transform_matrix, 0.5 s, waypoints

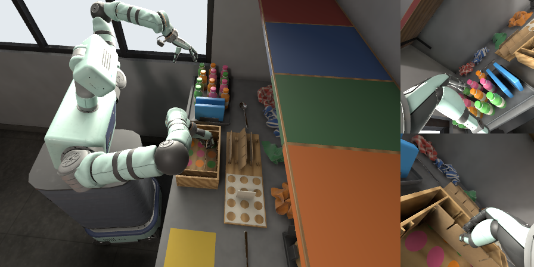R 524 -20 862, 13 -3 -99, 97 -18 14, 0, tips 12 35 104, 17 44 105, 3 45 105. L 445 341 1052, 0 0 -100, -100 0 0, 81, tips 13 10 103, 18 -89 104, 3 -90 105. Base. Camera 455 -589 1645, 5 63 -77, 100 -6 1
right matrix: 0.185 0.974 0.133 0.524 0.983 -0.182 -0.033 -0.020 -0.008 0.137 -0.991 0.862; gripper: 0.000; thumb: 0.012 0.035 0.104; index: 0.017 0.044 0.105; middle: 0.003 0.045 0.105
left matrix: 0.002 -1.000 -0.001 0.445 -1.000 -0.002 -0.002 0.341 0.002 0.001 -1.000 1.052; gripper: 0.081; thumb: 0.013 0.010 0.103; index: 0.018 -0.089 0.104; middle: 0.003 -0.090 0.105
base: 0.000 0.000 0.000

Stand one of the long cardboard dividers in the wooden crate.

right matrix: 0.184 0.974 0.131 0.524 0.983 -0.181 -0.033 -0.019 -0.008 0.135 -0.991 0.844; thumb: 0.017 0.062 0.090; index: 0.016 0.026 0.095; middle: 0.004 0.035 0.099
left matrix: 0.001 -1.000 -0.001 0.446 -1.000 -0.001 -0.001 0.341 0.001 0.001 -1.000 1.052
